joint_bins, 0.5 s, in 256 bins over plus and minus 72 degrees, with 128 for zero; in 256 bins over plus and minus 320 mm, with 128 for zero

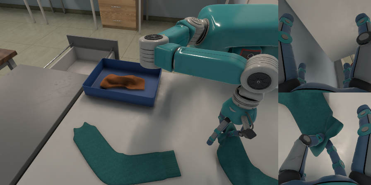R joints 90 62 -63 97 -84 96 26, 512 -248 889, 6 1 -100, -87 -48 -6, 0, tips 0 -9 123, 75 0 122, 0 5 123, -75 0 122. L joints 120 34 -74 61 -69 106 -34, 521 72 1037, 0 0 -100, 0 -100 0, 126, tips 0 73 123, 73 0 123, 0 -73 123, -73 0 123. Torso joints 279. Camera 776 -525 1322, -71 2 -70, 3 100 0

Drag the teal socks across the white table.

142 134 134 109 127 142 74 0 128 128 128 128 128 128 128 128 128 128 128 128 128 128 128 128 128 128 128 255 128 128 128 128 128 128 128 128 128 128 128 128 128
